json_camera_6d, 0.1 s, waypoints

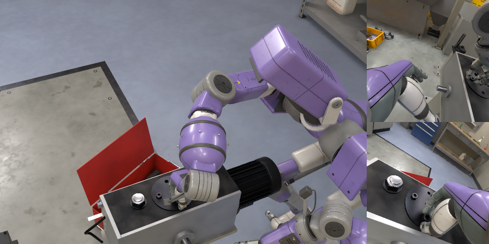R -11 216 1265, -5 71 70, -28 -69 67, 16, tips 15 31 124, 25 63 125, 5 62 124, -10 44 56. L 179 274 1168, -41 0 91, 69 -66 31, 96, tips 15 12 123, 21 -106 124, 4 -106 125, -13 -107 122. Camera 1690, 4 -70 -71
{"right": {"position": [-0.011, 0.216, 1.265], "rotation": [-0.958, 0.168, -0.232, -0.283, -0.686, 0.671], "gripper": 0.016, "thumb": [0.015, 0.031, 0.124], "index": [0.025, 0.063, 0.125], "middle": [0.005, 0.062, 0.124], "ring": [-0.010, 0.044, 0.056]}, "left": {"position": [0.179, 0.274, 1.168], "rotation": [-0.598, -0.755, -0.268, 0.689, -0.655, 0.309], "gripper": 0.096, "thumb": [0.015, 0.012, 0.123], "index": [0.021, -0.106, 0.124], "middle": [0.004, -0.106, 0.125], "ring": [-0.013, -0.107, 0.122]}}

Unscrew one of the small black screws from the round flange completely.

{"right": {"position": [-0.010, 0.217, 1.266], "rotation": [-0.955, 0.181, -0.236, -0.295, -0.683, 0.668], "gripper": 0.014, "thumb": [0.015, 0.034, 0.125], "index": [0.024, 0.060, 0.126], "middle": [0.006, 0.059, 0.125], "ring": [-0.010, 0.041, 0.067]}, "left": {"position": [0.179, 0.275, 1.168], "rotation": [-0.597, -0.756, -0.268, 0.689, -0.655, 0.311], "gripper": 0.096, "thumb": [0.015, 0.012, 0.123], "index": [0.021, -0.106, 0.124], "middle": [0.004, -0.106, 0.125], "ring": [-0.013, -0.107, 0.122]}}
